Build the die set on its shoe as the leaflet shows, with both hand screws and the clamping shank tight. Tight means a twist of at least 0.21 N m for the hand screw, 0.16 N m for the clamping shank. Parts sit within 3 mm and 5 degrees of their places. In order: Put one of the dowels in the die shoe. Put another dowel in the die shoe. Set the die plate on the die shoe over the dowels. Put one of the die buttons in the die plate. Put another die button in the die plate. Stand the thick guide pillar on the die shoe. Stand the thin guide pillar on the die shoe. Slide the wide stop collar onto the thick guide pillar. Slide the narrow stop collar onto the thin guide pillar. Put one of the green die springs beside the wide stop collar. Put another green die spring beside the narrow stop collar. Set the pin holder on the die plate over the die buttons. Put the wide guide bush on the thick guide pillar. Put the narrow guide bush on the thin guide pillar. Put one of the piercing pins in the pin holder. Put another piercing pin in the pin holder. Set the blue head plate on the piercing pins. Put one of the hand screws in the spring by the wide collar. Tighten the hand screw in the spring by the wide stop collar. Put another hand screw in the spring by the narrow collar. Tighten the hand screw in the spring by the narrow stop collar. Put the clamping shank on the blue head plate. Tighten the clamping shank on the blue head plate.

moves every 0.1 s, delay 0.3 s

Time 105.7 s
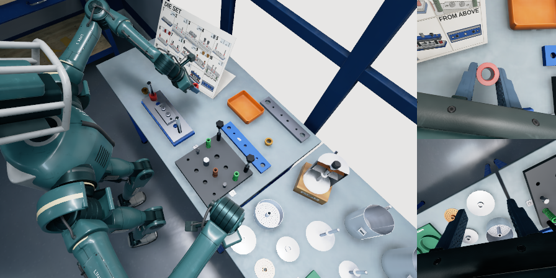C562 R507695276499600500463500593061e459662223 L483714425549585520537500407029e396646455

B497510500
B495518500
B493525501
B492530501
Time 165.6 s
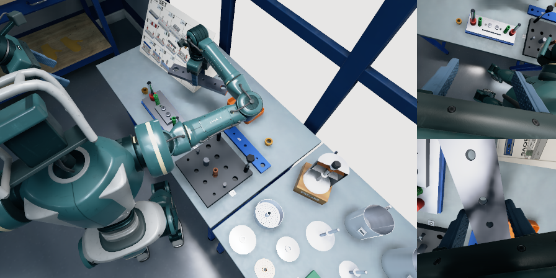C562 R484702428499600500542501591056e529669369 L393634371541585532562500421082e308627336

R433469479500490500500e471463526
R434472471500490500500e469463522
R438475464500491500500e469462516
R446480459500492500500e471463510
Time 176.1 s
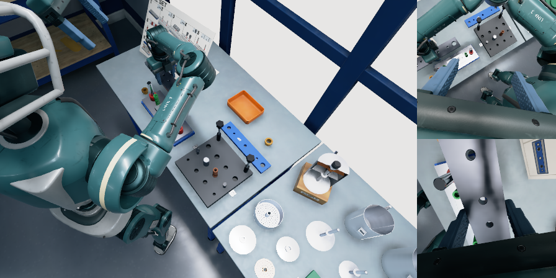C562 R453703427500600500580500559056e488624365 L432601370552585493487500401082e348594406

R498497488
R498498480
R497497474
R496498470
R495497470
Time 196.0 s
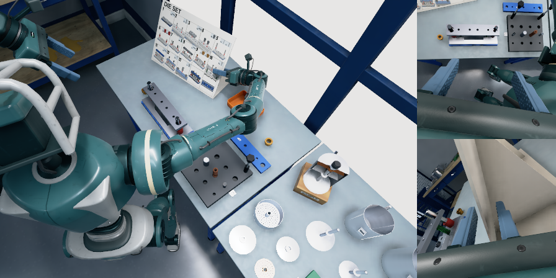C562 R505713452417524550555548569030e526673359 L407626369548585520539500408082e316618359

R515496491
R508498495
hold
hold
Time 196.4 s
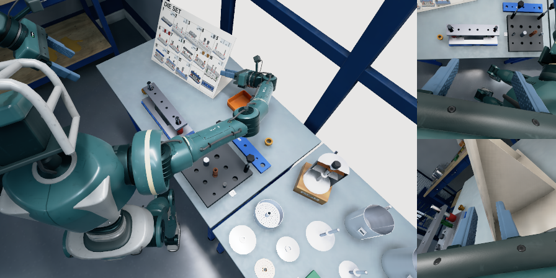C562 R514711447417524550555548568030e528672356 L407626369548585520538500408082e316618359

hold
R499498500e500495502 L500498500
R499491500e499489502 L500491500e501493500
R500482500e500482501 L500483500e501484500
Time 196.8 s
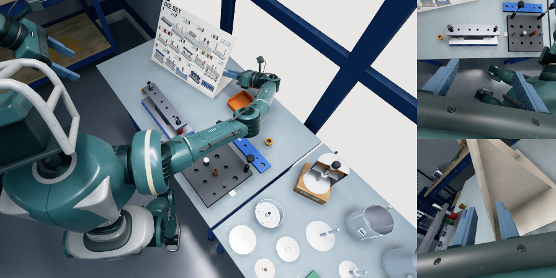C562 R516711445417524550555548568030e528672356 L407626369548585520539500408082e316618359

R500478500e500478501 L500478499e501479500
R500477500e500478501 L500478499e500478500
R500482500e499482501 L500482500e499481500
R500490500e499489501 L500490501e499488500
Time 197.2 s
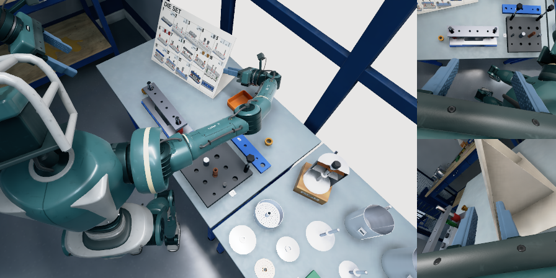C562 R516705446417524550555548568030e528668356 L407620369548585520539500408082e316615359

hold
hold
L500499500
hold
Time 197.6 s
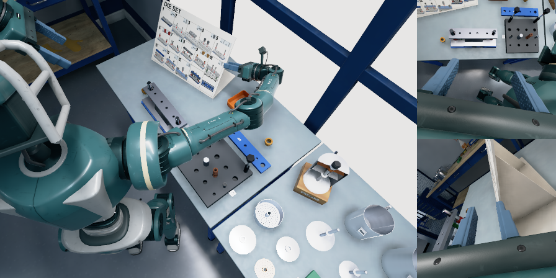C562 R516699446417524550555548568030e528660357 L407614369548585520538500408082e316607359

R500499500500500500531
R499500497499498499500
R498501492498496496500
R496502486497492490500
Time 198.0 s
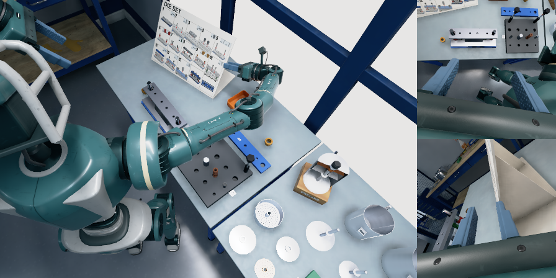C562 R516699446417524550555548568030e528660356 L407614369548585520539500408082e316607359

R493503480495488483500
R489504476494483477500
R487506475495480473500
R484506479496478471500
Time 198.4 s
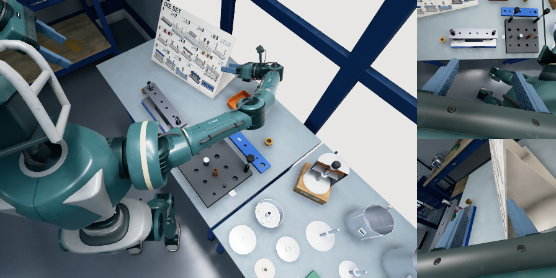C562 R515700441416534542554545572061e529658355 L407614369548585520539500408082e316607359

R482506483496478470500
R480505489498478469500
R478505496500478469500
R477504503502478469500e487481520
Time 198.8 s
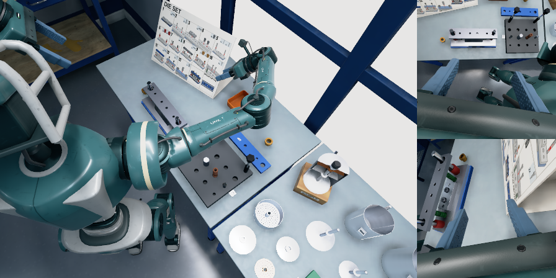C562 R508702432428568514545530584061e531650352 L407614369548585520538500408082e316607359

R477503509503478470500
R479502514504480472500
R481502516505482476500
R484502515505486482500
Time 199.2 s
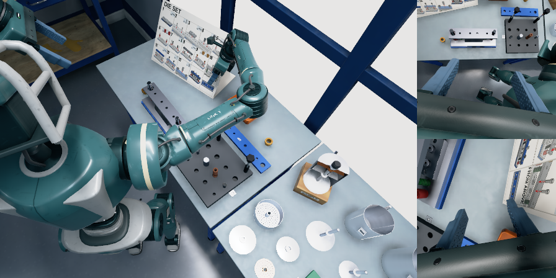C562 R498704431469595497522511597061e526641360 L407614369548585520539500408082e316607359

R488501512504491488500
R493501508502496494500
hold
hold
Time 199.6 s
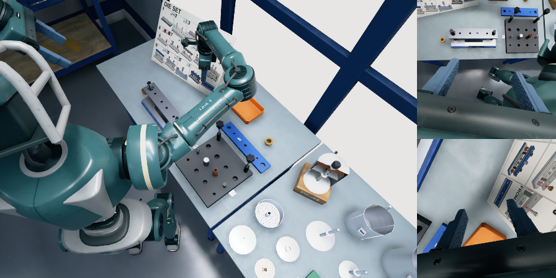C562 R491705437496600499504501600061e519637367 L407614369548585520539500408082e316607359

R501500499500500500500
B501501497
B502502490
B504504479
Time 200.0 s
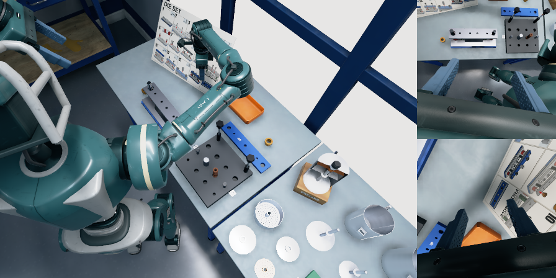C562 R490705438499600500501500600061e517637369 L407614369548585520538500408082e316607359

B507506469
B510508459
R499500501 B512510450
B513511442
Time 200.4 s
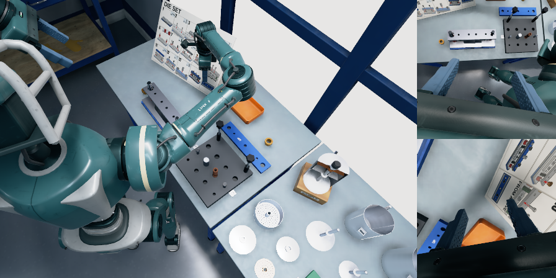C562 R495705436500600500506500600061e518637367 L408614370549585518535500406082e317607362

B514512435
B516513429
B517514425
B518514422
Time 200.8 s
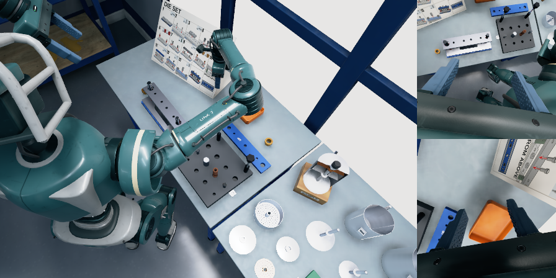C562 R510705425500600500521500598061e522637354 L415614374551585510520500402082e323607379

B519515420
B519515419
B518515419
B518514422
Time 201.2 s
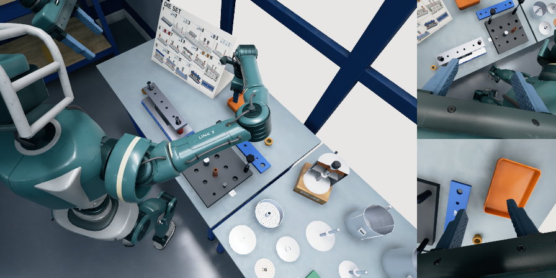C562 R530705405500600500543500590061e526637334 L425614377552585498497500400082e337607402

B517514425
B516513430
R500500500 B514512437
B513510444
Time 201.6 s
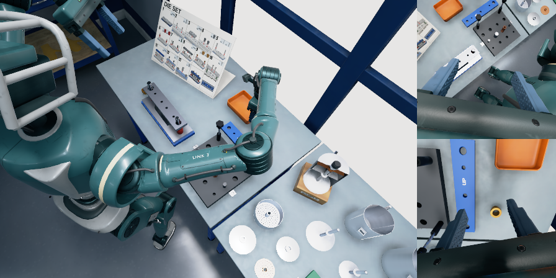C562 R545705380500600501563500578061e524637312 L437614377550585486473500404082e357607423

B511509452
B509507461
B506506470
B504504481
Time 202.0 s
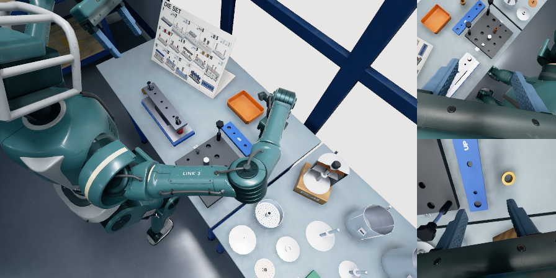C562 R553705359500600501576500565061e519637295 L446614376547585477456500410082e376607436

B502502491
hold
hold
hold
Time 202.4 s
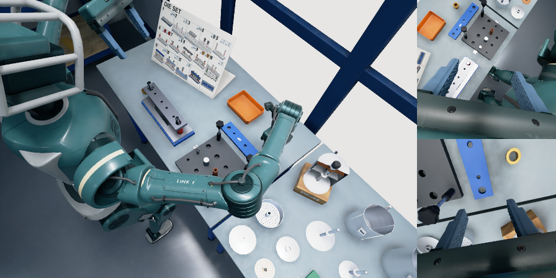C562 R555705349500600501581500559061e515637287 L449614375545585473449500414082e386607441

hold
hold
R501504504
R502509510
R504518518
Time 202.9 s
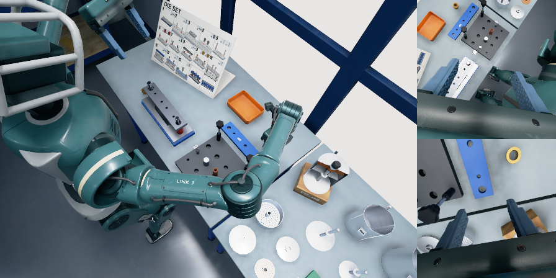C562 R555705349500600500581500559061e515637287 L449614375545585473449500414082e387607441

R507525525
R508531530500499500500
R508533533
R507532532
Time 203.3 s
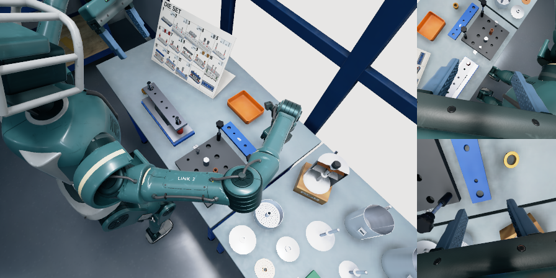C562 R556709353500600500581500559061e516638291 L449614375545585473449500414082e387607441

R507529528
R505521521
R503513513500499499500
R502505505
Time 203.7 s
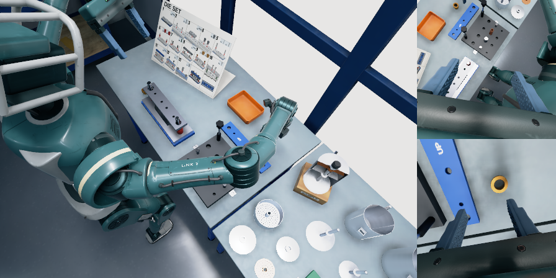C562 R559722366499600500580501559061e517646308 L449614375545585474449500414082e387607441

R501502501
hold
R500500500
hold
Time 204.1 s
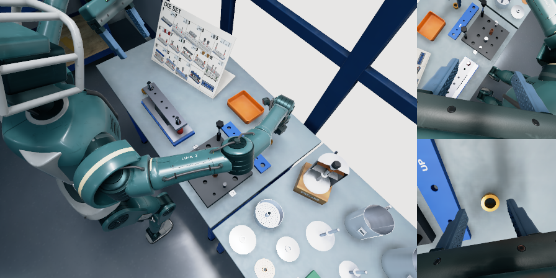C562 R560728373500600500580500560061e516651317 L449614375545585473449500414082e387607441

hold
hold
R501499500
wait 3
R502505499
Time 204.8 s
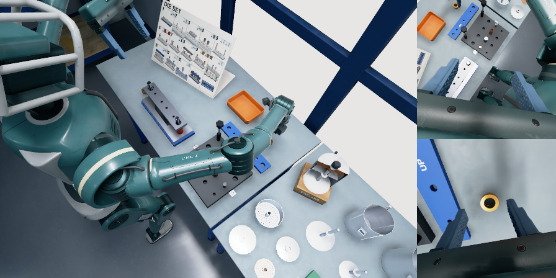C562 R561728373500600500580500560061e516651317 L449614375545585473449500414082e387607441

R504511499
R504518498
R504521499
R502518499
R501513500
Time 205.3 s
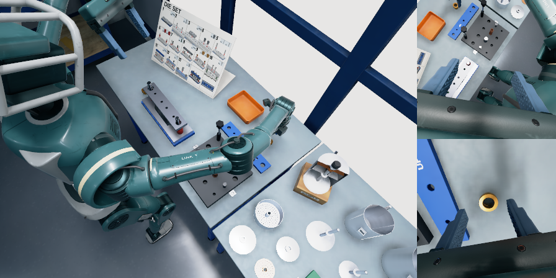C562 R561731372500600500580500560061e515653318 L449614375545585473449500414082e387607441

R501508500
R500505500
R500502500
hold
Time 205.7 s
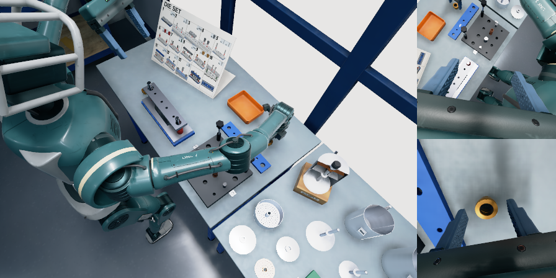C562 R563738372500600500580500560061e514658320 L449614375545585473449500414082e387607441

R500500500500500500460
R500500500500500500460
R500500500500500500460
R500500500500500500460
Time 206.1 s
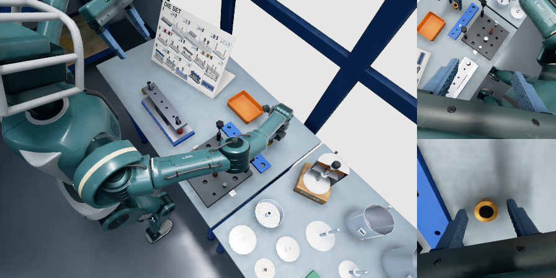C562 R563739372500600500580500560061e514658320 L449614375545585473449500414082e387607441

R500500500500500500460
R500500500500500500466
hold
hold
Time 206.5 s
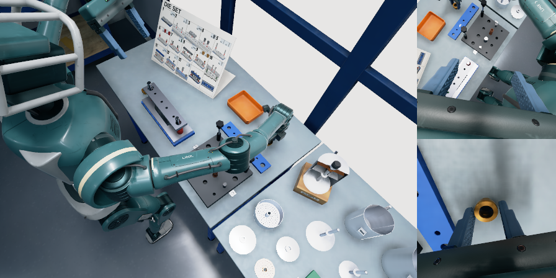C562 R563739372500600500580500560034e514658320 L449614375545585473449500414082e387607441

R500493500
R498486501
R492478503
R482475507
R468471514e502472489
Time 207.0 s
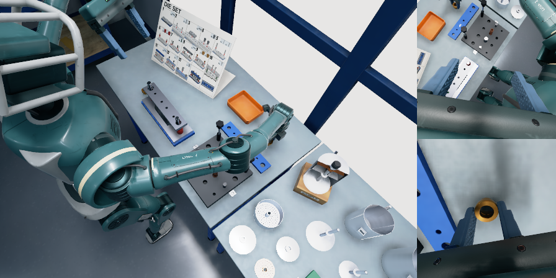C562 R562737372500600500580500560034e515658320 L449614375545585473449500414082e387607441

R455470519e501471492
R447471522e499473497
R445474523
R443477525
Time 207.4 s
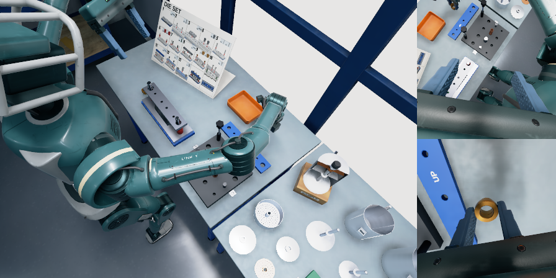C562 R552726377501600500580499560034e516649316 L449614375545585473449500414082e387607441

R442478525
R441480525500500501500
R442482525e490482522
R441484526e488484526
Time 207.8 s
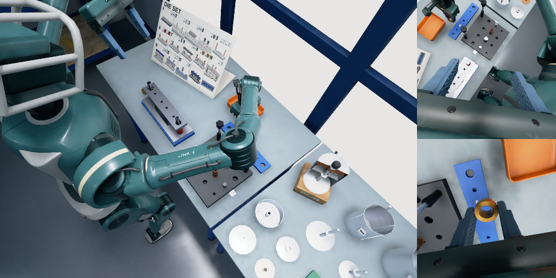C562 R529716387501600500580499560034e515639316 L449614375545585473449500414082e387607441

R441485525e486486529
R440486525
R441487525
R441488526
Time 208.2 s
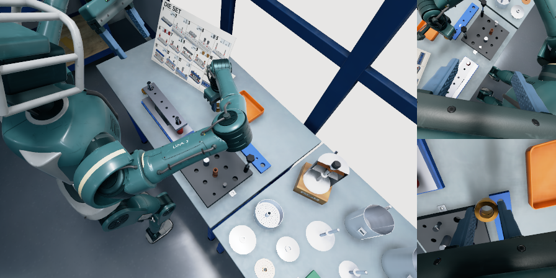C562 R503708398500600500580500560034e511631324 L449614375545585473449500414082e387607441

R441489526
R441491525
R440492526500500501500
R440493526
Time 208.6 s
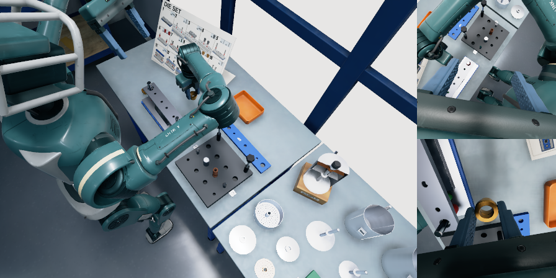C562 R478703408501600500580500560034e503627338 L449614375545585473449500414082e387607441

R441494525e461498534
R445496523e460498530
R451498521
R465500515
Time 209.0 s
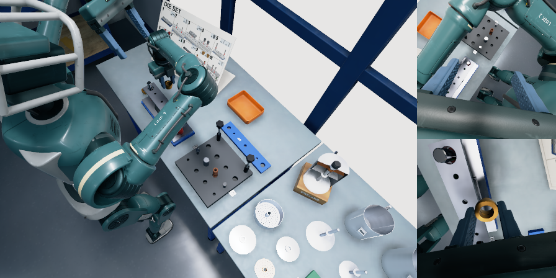C562 R452699419500600500580500560034e489626354 L449614375545585473449500414082e387607441

R479501509
R492501504
R498500501
hold
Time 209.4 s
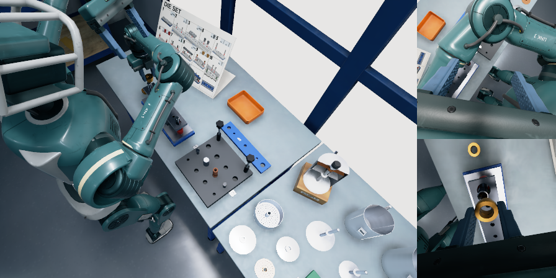C562 R434699427500600500580500560034e474627365 L449614375545585473449500414082e387607441

hold
R501501500
R501503500
R500504500
R500504500
R500504500
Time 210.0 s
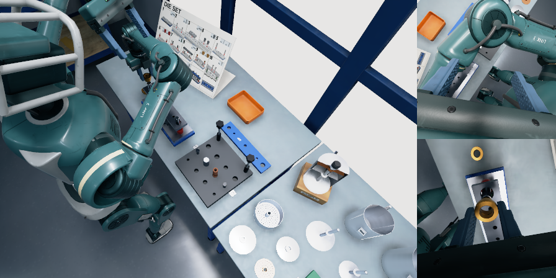C562 R433699428500600500580500560034e472627366 L449614375545585473449500414082e387607441

R500504500
R500504500
R500504500
R500504500
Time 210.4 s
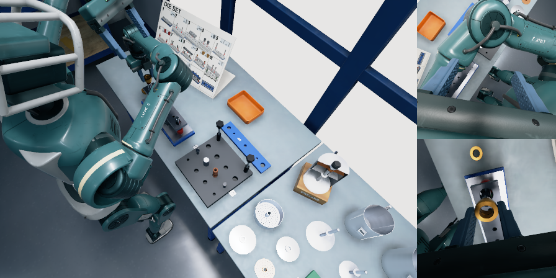C562 R433701428500600500580500560034e472628366 L449614375545585473449500414082e387607441

R500504500
R500504500
R500504500
R500504500
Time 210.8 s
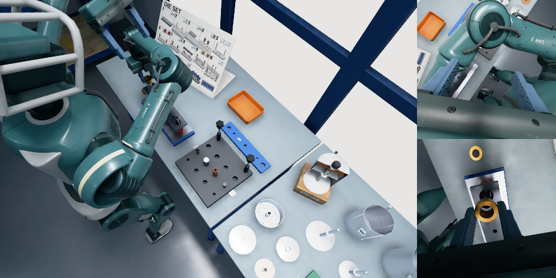C562 R433703428500600500580500560034e472629367 L449614375545585473449500414082e387607441

R500504500
R500504500
R500504500
R501505500
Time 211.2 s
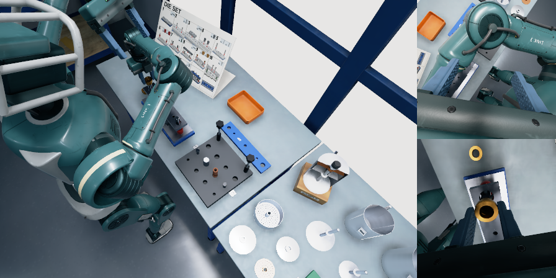C562 R433705428500600500580500560034e472630367 L449614375545585473449500414082e387607441

R501505500
R500504500
R500504500
R500505500
